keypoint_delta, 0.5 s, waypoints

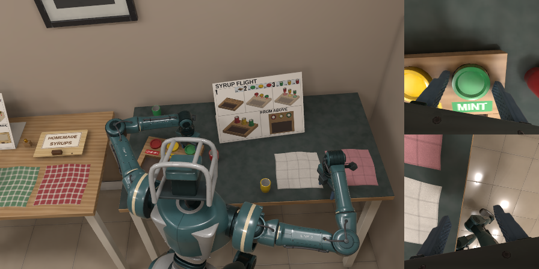R 370 1434 896, 0 100 0, 39 0 -92, 70. L -201 1505 1207, 0 100 0, 85 0 -53, 70. Base. Camera 1547, -7 76 65, 100 10 0

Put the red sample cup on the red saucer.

R500500500496500510504500491 L519454493503499497497500504 B500500500
